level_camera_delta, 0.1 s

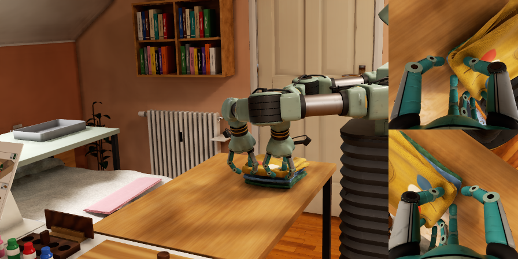R 276 495 1534, 8 95 31, -47 31 -83, 39, tips 0 -28 144, 24 13 146, -24 13 146. L 165 494 1596, 17 95 25, 46 -30 83, 43, tips 0 31 145, 25 -13 146, -25 -13 146. Base. Camera 558, -1 21 98, 100 5 0

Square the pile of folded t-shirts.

R499494497499500500508t500497502i504503500m497502500 L499495497500500501504t500500501i501498501m499498501
